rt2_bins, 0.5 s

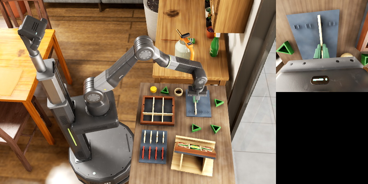R 666 -119 850, 0 0 -100, -97 26 0, 5. Base. Camera 205 -1106 2343, 7 60 -79, 98 -18 -6

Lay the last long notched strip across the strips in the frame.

0 118 129 157 128 128 147 254 128 128 128
